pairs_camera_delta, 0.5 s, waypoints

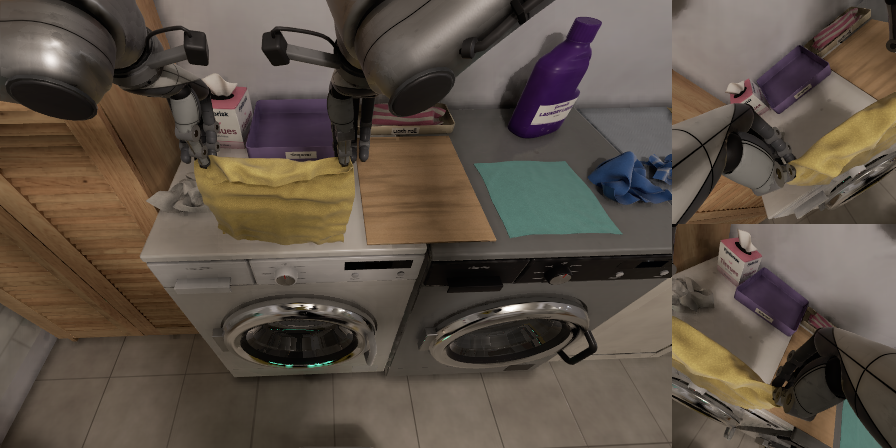R 14 -99 475, 0 78 63, -1 -63 78, 0, tips 18 48 132, 25 60 135, 6 59 134, -11 57 131. L -192 -97 472, 0 78 63, -1 63 -78, 0, tips 18 -46 133, 25 -60 136, 7 -58 135, -11 -54 132. Base. Head 0 49. Camera 547, 0 -66 -75

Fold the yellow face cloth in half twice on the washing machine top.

R: position x=-1 y=+41 z=+5 rotation rx=-7.0 ry=+0.2 rz=+0.1 thumb thumb_x=+1 thumb_y=+12 thumb_z=-5 index index_x=-1 index_y=-9 index_z=-3 middle middle_x=+0 middle_y=-3 middle_z=-1 | L: position x=+0 y=+41 z=+4 rotation rx=-6.9 ry=-0.2 rz=-0.6 thumb thumb_x=+1 thumb_y=-15 thumb_z=-6 index index_x=-2 index_y=+13 index_z=-5 middle middle_x=+0 middle_y=+3 middle_z=-1 ring ring_x=+0 ring_y=+0 ring_z=+0 | base forward=+0 left=+0 turn_left=+0.0
